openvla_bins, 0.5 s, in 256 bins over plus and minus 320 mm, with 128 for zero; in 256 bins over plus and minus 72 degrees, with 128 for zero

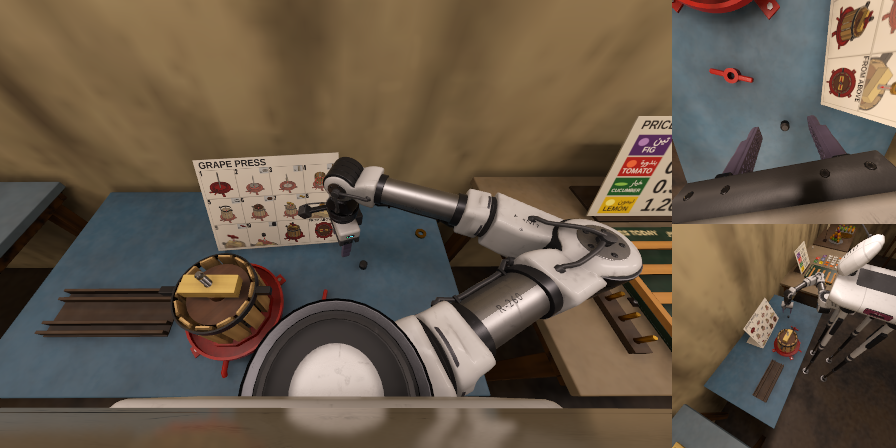R 14 46 627, -1 58 81, -29 -78 56, 64. Base. Head 0 54. Camera 1467, 0 -58 -81

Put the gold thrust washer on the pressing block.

177 121 156 128 121 118 147 128 128 128 128 128
